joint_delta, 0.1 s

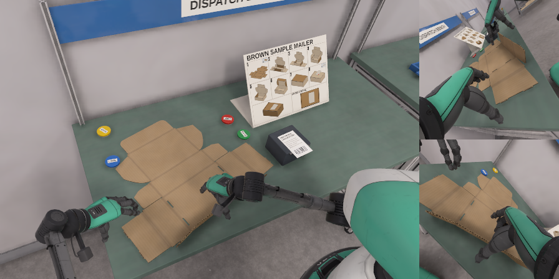R joints 36 12 -51 112 8 -97 47, 437 31 980, 0 0 -100, 99 15 0, 70, tips 15 -11 123, 15 105 124, 6 43 74, -9 40 66, -21 39 60. L joints 53 51 -48 61 116 -79 -84, 529 296 959, 3 -25 -97, -17 95 -26, 96, tips 15 12 123, 21 -103 125, 4 -106 126, -13 -107 122, -28 -103 103. Torso joints 340. Base. Camera 53 371 1834, 53 -41 -74, -55 -83 7

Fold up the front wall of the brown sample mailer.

R521498478492511498524501t501499500i501501500m500500500r500500500l500500500 L499508507474511477473499t500500500i500497499m500500500r500500500l500498499
